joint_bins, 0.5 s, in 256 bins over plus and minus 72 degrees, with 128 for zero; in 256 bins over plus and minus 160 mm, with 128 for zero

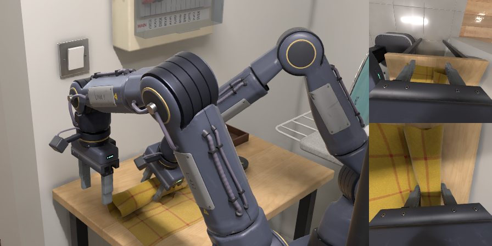R joints -45 46 -10 97 -47 35 -17, 506 52 37, 47 0 -88, 88 0 47, 46. L joints -11 18 -10 93 -18 70 -82, 457 252 135, 0 0 -100, 100 -1 0, 70. Torso joints 455. Base. Camera -320 760 722, 65 -64 -42, -69 -72 4

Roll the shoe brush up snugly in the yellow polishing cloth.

111 131 110 138 109 113 156 92 128 128 128 128 128 128 128 162 128 128 128 128
